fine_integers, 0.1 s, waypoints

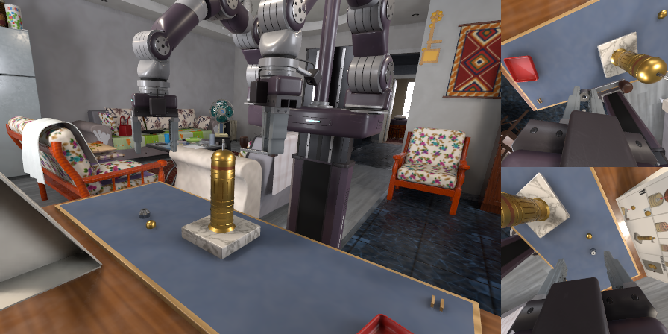R 542 -139 227, 1 0 -100, 92 -39 1, 72. L 486 156 264, -1 -1 -100, -51 -86 1, 19. Base. Camera 894 413 344, -78 -58 -25, -61 79 5
54207,-13882,22686,26100,17385,62,7156,48561,15583,26394,30189,-8343,-42,1887,0,0,0

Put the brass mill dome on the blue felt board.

53323,-11863,27858,27821,14601,-20,7156,49793,19254,19912,30309,-8319,-14,1109,48,43,2
